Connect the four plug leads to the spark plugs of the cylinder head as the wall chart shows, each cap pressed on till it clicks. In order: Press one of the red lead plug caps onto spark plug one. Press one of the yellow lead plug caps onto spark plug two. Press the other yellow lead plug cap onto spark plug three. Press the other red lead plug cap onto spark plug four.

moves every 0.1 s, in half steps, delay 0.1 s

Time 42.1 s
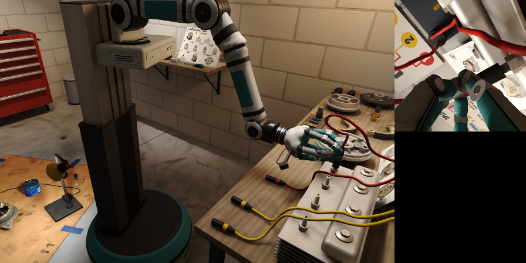C529 R603604412579501439561502579020t500498644i509497651m510525644r486520645l491498648e509516477

R495532503
R497518503m488465476
R495510503m484467475r522469473l539511459
R496504501
R498498501
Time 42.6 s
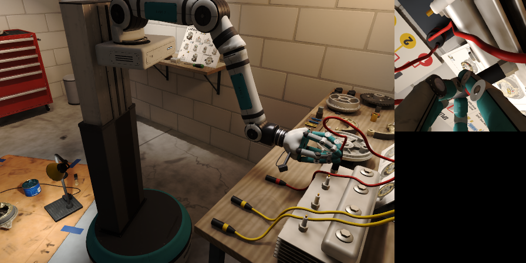C529 R602605413579501439561502579020t500498644i509497651m510525644r486520645l491498648e509517477

R498494501l539511460
hold
hold
R498496501t500519486i462512471m487476484r516476483l530509474
Rt500506496i488504494m496492496r505492496l510503494
Rt500499500i500500499m500501500r500500501l499500500
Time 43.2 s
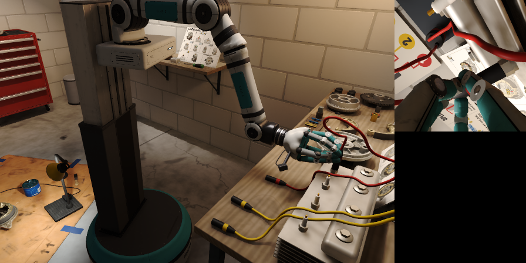C529 R602605413579502439561503579020t500498645i510497651m510525645r486521645l490498648e509516477

Ri501500498r500501500
Rt500499499i501500497m501501500l500500499
Rr499500500
Rt500497500i502500498m502502500r497502500l499499499
Rt500490501i507499497m508505501r493506500l494497499
